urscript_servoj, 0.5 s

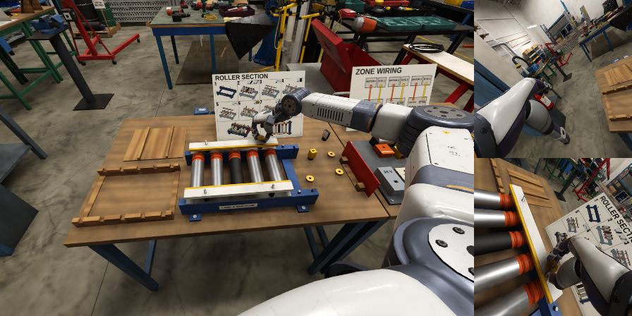R joints 72 65 -84 83 84 -41 -1, 619 -396 135, 0 0 -100, 94 33 0, 21, tips 15 28 124, 24 64 126, 6 66 125, -10 43 56, -22 41 51. L joints 101 98 -62 129 80 -69 35, 441 396 484, 42 0 -91, -91 0 -42, 96, tips 15 12 123, 21 -106 124, 4 -106 125, -13 -107 122, -28 -104 102. Torso joints 794. Base. Camera 121 -36 657, 61 -31 -72, -45 -89 0
servoj([1.2538, 1.1380, -1.4731, 1.4554, 1.4745, -0.7235, -0.0201]) # right
rq_move(199) # right
set_thumb([0.015, 0.028, 0.124]) # right
set_index([0.024, 0.064, 0.126]) # right
set_middle([0.006, 0.066, 0.125]) # right
set_ring([-0.010, 0.043, 0.056]) # right
set_little([-0.022, 0.041, 0.051]) # right
servoj([1.7692, 1.7112, -1.0867, 2.2575, 1.4017, -1.1971, 0.6068]) # left
rq_move(0) # left
set_thumb([0.015, 0.012, 0.123]) # left
set_index([0.021, -0.106, 0.124]) # left
set_middle([0.004, -0.106, 0.125]) # left
set_ring([-0.013, -0.107, 0.122]) # left
set_little([-0.028, -0.104, 0.102]) # left
set_torso([0.794])
set_base([0.000, 0.000, 0.0000])

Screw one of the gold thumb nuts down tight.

servoj([1.2427, 1.0625, -1.4625, 1.6169, 0.7908, -1.1246, 1.2343]) # right
rq_move(238) # right
set_thumb([0.017, 0.051, 0.116]) # right
set_index([0.021, 0.051, 0.121]) # right
set_middle([0.006, 0.053, 0.120]) # right
set_ring([-0.010, 0.042, 0.056]) # right
set_little([-0.022, 0.042, 0.051]) # right
servoj([1.7703, 1.7100, -1.0847, 2.2587, 1.4016, -1.1998, 0.6086]) # left
set_base([0.000, 0.000, -0.0003])
